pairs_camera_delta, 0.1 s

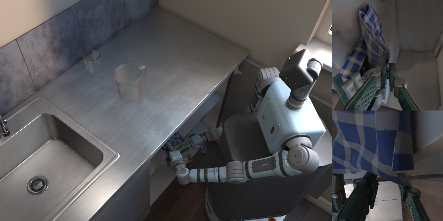R 55 223 1820, -90 40 -18, 9 57 81, 34. L 11 179 1718, -30 -52 80, -6 -82 -56, 2. Camera 2090, 4 -62 -78

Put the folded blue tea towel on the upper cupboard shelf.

R: position x=-2 y=-2 z=-1 | L: position x=+0 y=+0 z=+0 grip=-2
